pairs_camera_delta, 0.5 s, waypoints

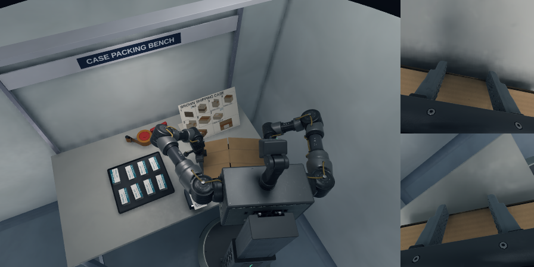R 455 152 1788, 21 53 82, 3 84 -55, 60. L 7 178 1803, 12 55 83, -3 -83 55, 60. Base. Camera 1649, 2 -55 -83

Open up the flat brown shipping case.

R: position x=-40 y=-31 z=-48 rotation rx=-0.6 ry=-10.5 rz=+7.4 | L: position x=+2 y=-10 z=-12 rotation rx=+0.3 ry=+4.2 rz=-2.2 | base forward=+0 left=+0 turn_left=+0.0
